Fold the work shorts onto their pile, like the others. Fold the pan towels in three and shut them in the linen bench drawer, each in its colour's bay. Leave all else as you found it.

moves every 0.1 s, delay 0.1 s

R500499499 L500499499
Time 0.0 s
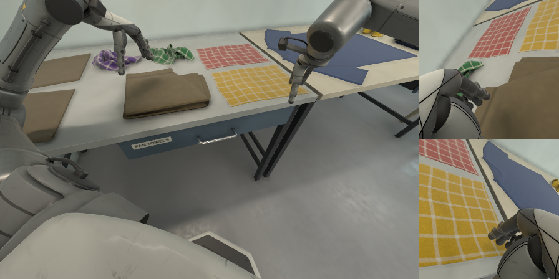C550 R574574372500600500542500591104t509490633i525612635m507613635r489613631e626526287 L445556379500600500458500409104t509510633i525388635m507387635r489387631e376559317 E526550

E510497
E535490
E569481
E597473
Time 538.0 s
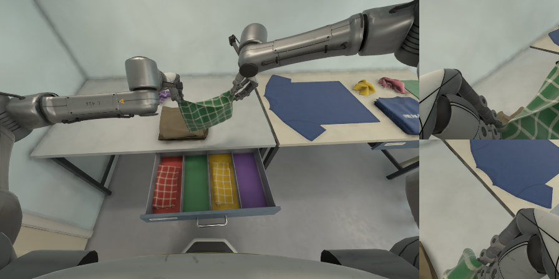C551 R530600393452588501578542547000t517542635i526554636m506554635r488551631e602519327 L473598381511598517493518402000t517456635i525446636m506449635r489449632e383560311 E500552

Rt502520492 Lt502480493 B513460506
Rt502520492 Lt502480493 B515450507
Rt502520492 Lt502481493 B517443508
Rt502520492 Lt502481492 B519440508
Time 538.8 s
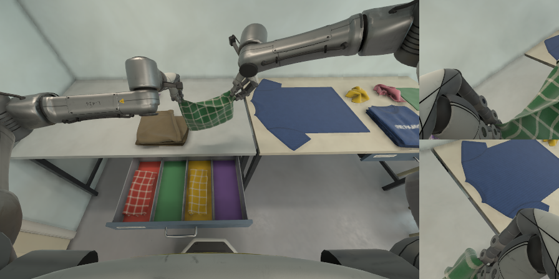C551 R530600393452588501578542547000t517542635i527554636m506554635r488551631e601519327 L473598381511598517493518402000t517456635i525446636m506449635r489449632e383560310 E500552

Rt502520492 Lt502480493 B509472504
Rt502520492 Lt502481493 B504485502
Rt502520492 Lt502481493
Rt502520492 Lt502481493
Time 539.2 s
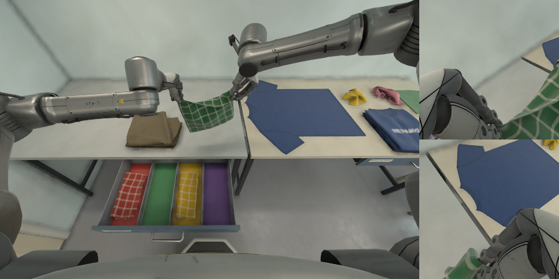C552 R529600393452587501577542547000t517542635i527554636m506554635r488551631e599519326 L472598381511598517493518402000t517456635i525446636m506449635r489449632e381560309 E500552

Rt502520492 Lt502481493
Rt502520492 Lt502481493
Rt502520492 Lt502481493
Rt502520492 Lt502481493
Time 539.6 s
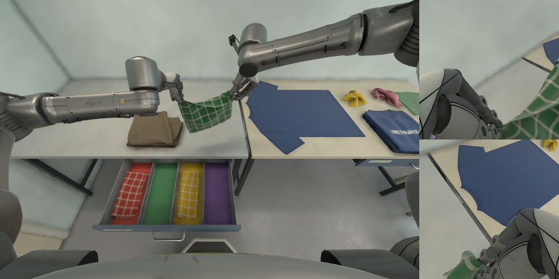C551 R530600394452588501578542547000t517542635i527554636m506554635r488551631e602519328 L473598381512598517493518402000t517456635i525446636m506449635r489449632e384560311 E500552

Rt502520492 Lt502481493
Rt502520492 Lt502481493
Rt502520492 Lt502481493
Rt502520492 Lt502481493
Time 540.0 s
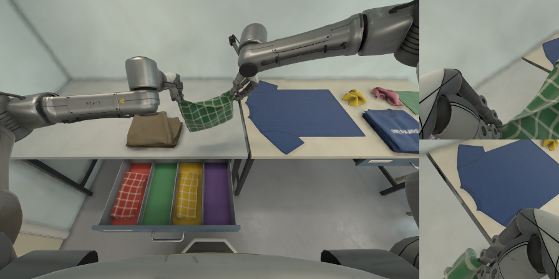C551 R530600393452588501578542547000t517542635i527554636m506554635r488551631e602519327 L473598381511598517493518402000t517456635i525446636m506449635r489449632e383560311 E500552

Rt502520492 Lt502481493
Rt502520492 Lt502481493
Rt502520492 Lt502481493
Rt502520492 Lt502481493
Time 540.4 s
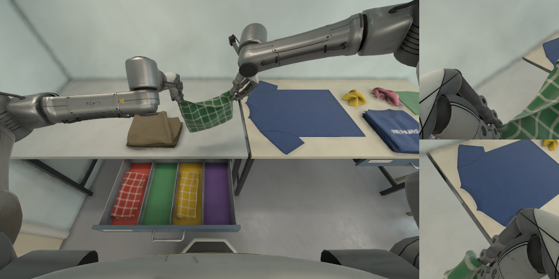C551 R530600393452588501578542547000t517542635i527554636m506554635r488551631e601519327 L473598381511598517493518402000t517456635i525446636m506449635r489449632e383560311 E500552

Rt502520492 Lt502481493
Rt502520492 Lt502481493
Rt502520492 Lt502481493
Rt502520492 Lt502481493
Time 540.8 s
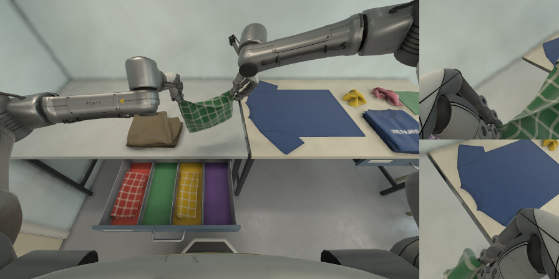C551 R530600393452588501578542547000t517542635i527554636m506554635r488551631e602519327 L473598381511598517493518402000t517456635i525446636m506449635r489449632e383560311 E500552

Rt502520492 Lt502481493
Rt502520492 Lt502481493
Rt502520492 Lt502481493
Rt502520492 Lt502481493
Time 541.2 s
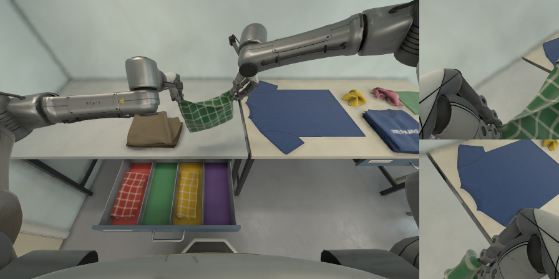C551 R530600393452588501578542547000t517542635i527554636m506554635r488551631e602519327 L473598381511598517493518402000t517456635i525446636m506449635r489449632e383560311 E500552

Rt502520492 Lt502481493
Rt502520492 Lt502481493
Rt502520492 Lt502481493
Rt502520492 Lt502481493
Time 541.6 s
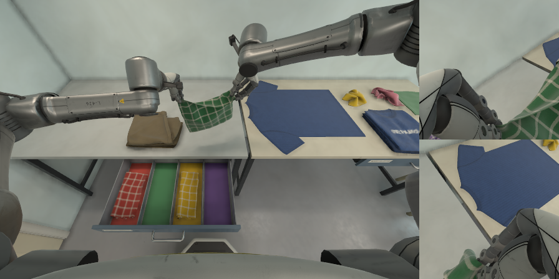C551 R530600393452588501578542547000t517542635i527554636m506554635r488551631e602519327 L473598381511598517493518402000t517456635i525446636m506449635r489449632e383560311 E500552

Rt502520492 Lt502481493
Rt502520492 Lt502481493
Rt502520492 Lt502481493
Rt502520492 Lt502481493
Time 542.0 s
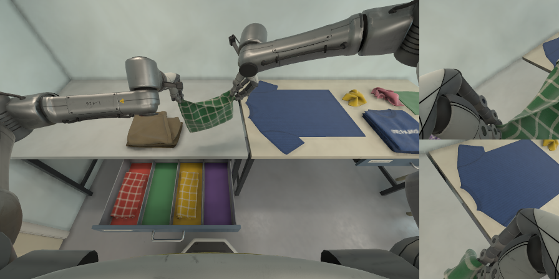C551 R530600393452588501578542547000t517542635i527554636m506554635r488551631e602519327 L473598381511598517493518402000t517456635i525446636m506449635r489449632e383560311 E500552

Rt502520492 Lt502481493
Rt502520492 Lt502481493
Rt502520492 Lt502481493
Rt502520492 Lt502481493
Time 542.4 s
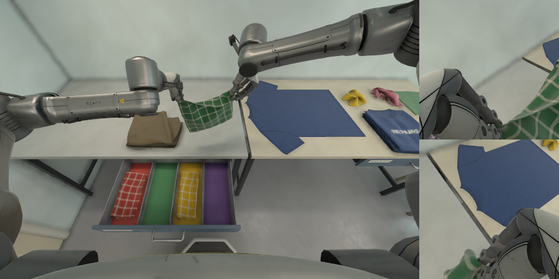C551 R530600393452588501578542547000t517542635i527554636m506554635r488551631e602519327 L473598381511598517493518402000t517456635i525446636m506449635r489449632e383560311 E500552

Rt502520492 Lt502481493
R501499499t502520492 L501499500t502481493
R501500501t502520492 L501500504t502481493
R501501505t502520492 L501500509500500501500t502481493
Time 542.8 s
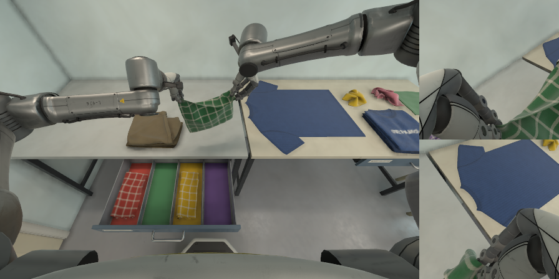C551 R530600394452588501578542547000t517542635i527554636m506554635r488551631e602519327 L473598382511598517493518402000t517456635i525446636m506449635r489449632e383560311 E500552

R501502509501499499500t502520492 L501501514501500501500t502481493
R502502513501498499500t502520492 L502502519501499502500t502481493
R503504515501498499500t502520492 L502504523501499502500t502481492
R503505517501499499500t502520492 L502504526501499502500t502481493
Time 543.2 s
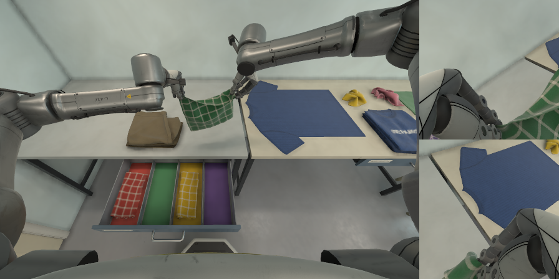C551 R530601399453588501577541549000t517542635i527554636m506554635r488551631e600521329 L473599389509598517493518402000t517456635i525446636m506449635r489449632e386561313 E500552

R503507517502499498500t502520492 L501505526502500502500t502481493
R502507516502498498500t502520492 L501505525502500502500t502480493e513501509
R501507516502498499500t502520492 L501506525501499502500t502480493
R501506517502498499500t502520492 L501506525502499502500t502481493
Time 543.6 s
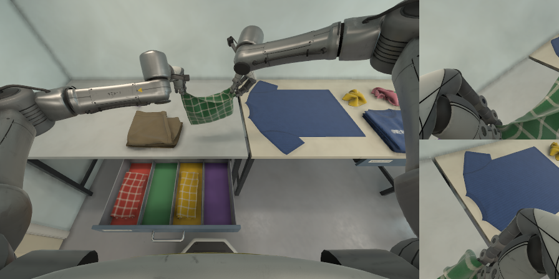C551 R531605407455589501577538552000t517542635i527554636m506554635r488551631e595526331 L473603402506598518494519402000t517456635i525446636m506449635r489449632e393561318 E500552

R502508517t502520492 L502508525502499502500t502481492
R502508517501499498500t502520492 L501508525502499502500t502481492
R501508516502498498500t502520492e483510507 L501507525502500502500t502481492
R501508516t502520492 L501507525502500502500t502480493
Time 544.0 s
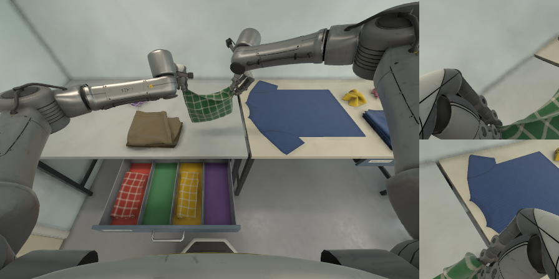C551 R532608414457590501576536554000t517542635i527554636m506554635r488551631e591529333 L473606412503598520494520402000t517456635i525446636m506449635r489449632e398563321 E500552

R501508517503499499500t502520492 L500507526t502480493
R501509517504498498500t502520492 L500508527503499501500t502480493e521505509
R501511519504498498500t502520492 L500509529504500500500t502481493e521506508
R501512520504498499500t502520492 L500509530t502481493e524506509
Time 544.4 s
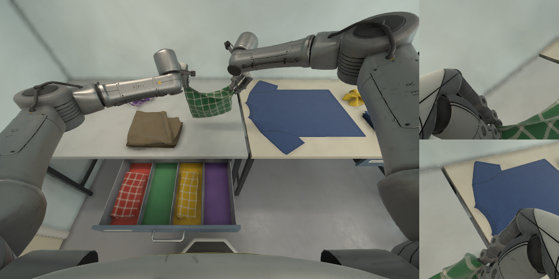C551 R532614424459591503575532558000t517542635i527554636m506554635r488551631e584535336 L473611426501597522494522403000t517456635i525446636m506449635r489449632e407565326 E500552

R500513522504498499500t502520492 L499510531503500500500t502481493e526507508
R499514521505498498500t502520492 L500510530504500500500t502481493
R498514520505498498500t502520492 L501511528504500499500t502481493
R498515518505498499500t502520492 L501512525504500499500t502481493
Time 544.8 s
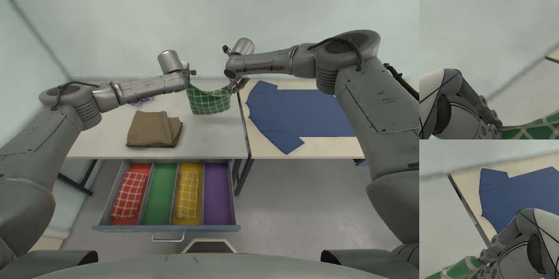C552 R531619432461592506574528562000t517542635i527554636m506554635r488551631e578541337 L473615438501597525493525403000t517456635i525446636m506449635r489449632e415566328 E500552

R499516515505498499500t502520492 L500514521504499500500t502481493
R500516511505498499500t502520492 L500515516504499500500t502481493
R500517506504498499500t502520492 L500516509504500500500t502481493
R500518501503499499500t502520492 L500517502504500500500t502481493
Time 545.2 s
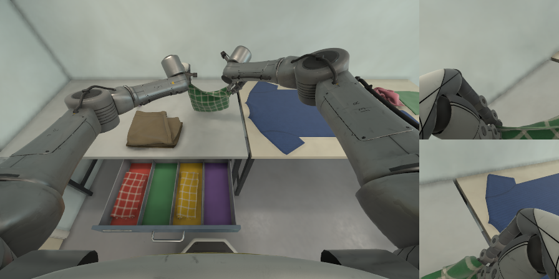C552 R531626439461592510572523566000t517542635i527554636m506554635r488551631e571550338 L473621447502596529494529405000t517456635i525446636m506449635r489449632e426571330 E500552

R499520495501500499500t502520492 L499519495t502481493
R500521491499501500500t502520492 L500521488502500500500t502481493
R500523487497501501500t502520492e492515499 L501523481502500500500t502481493e494518492
R501522485497501501500t502520492 L501524478503500499500t502481493
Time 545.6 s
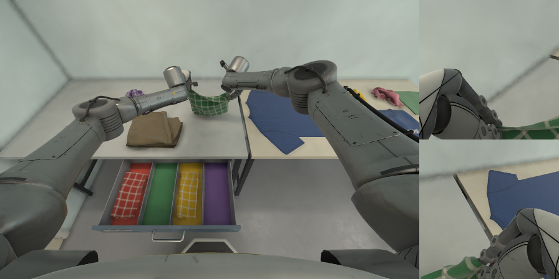C552 R531636438462592509572523565000t517542635i527554636m506554635r488551631e569556337 L473630445501595532494532406000t517456635i525446636m506449635r489449632e426577328 E500552

R502521484498501501500t502520492 L501523477503500499500t502481493
R503519483498501501500t502520492 L500521477502500500500t502481493
R502517483497500502500t502520492 L500519478503500500500t502481493
R502515483497500502500t502520492 L499519478503500499500t502481493
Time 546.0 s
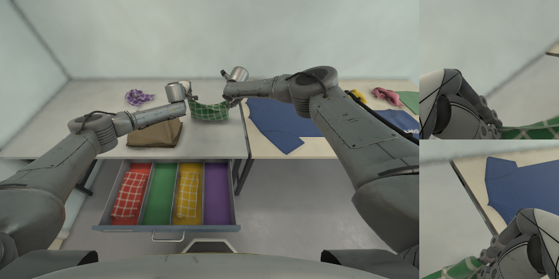C551 R531646431460592506572527564000t517542635i527554636m506554635r488551631e572560337 L473641435502593537494537407000t517456635i525446636m506449635r489449632e419589321 E500552

R501515482497500501500t502520492 L499518477503500499500t502480493
R500514482497499501500t502520492 L500517477503500500500t502480493
R501514481497499502500t502520492e505505498 L501517476503500500500t502480492e494516488
R502514480t502520492 L501516476503500500500t502481492e493515487
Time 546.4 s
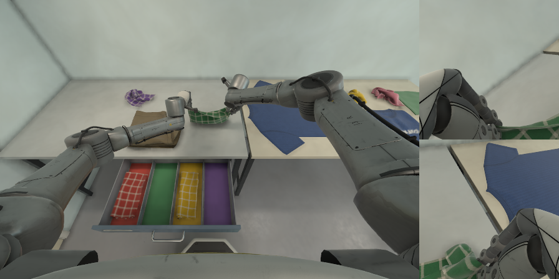C551 R532653424458591501571532563000t517542635i527554636m506554635r488551631e577562336 L473648426502591541495541409000t517456635i525446636m506449635r489449632e414597315 E500552

R502513479498500501500t502520492 L500516476503501500500t502481492
R502513478497500502500t502520492 L500516475503501500500t502481493
R502512478497499502500t502520492 L500515474503500499500t502480493
R501512478497499501500t502520492 L500516474503500499500t502480493
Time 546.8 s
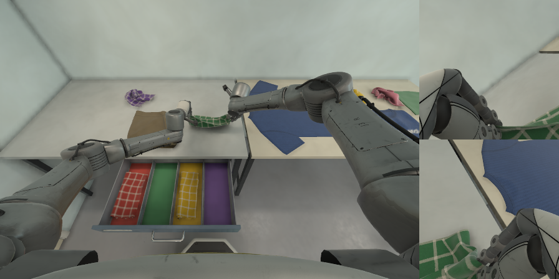C551 R532658417457590499570535562000t517542635i527554636m506554635r488551631e581562335 L473654417502589545494545411000t517457635i525446636m506449635r489449632e411603309 E500552

R501512479498500501500t502520492 L500517475503500500500t502480493
R500513479498500501500t502520492 L500517476503499501500t502480493e498515485
R500513479t502520492 L500515476504499501500t502480492e498514485
R500513478t502520492 L501515476504499501500t502481492
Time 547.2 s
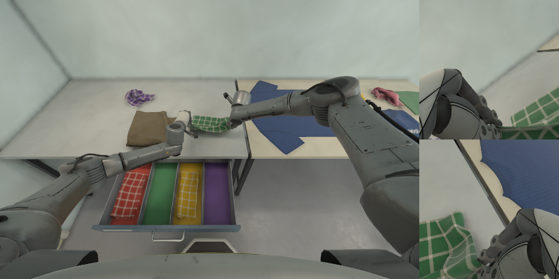C551 R532665407456590496570537561000t517542635i527554636m506554635r488551631e587565334 L473662406501587549495549413000t517456635i525446636m506449635r489449632e408612300 E500552

R501513478t502520492e506507497 L501516475503500501500t502481492
R501513478t502520492e505506497 L501516475503500501500t502480493
R501512479t502520492e505506497 L501515475504499501500t502480493
R500511478t502520492 L501514475504499501500t502480493
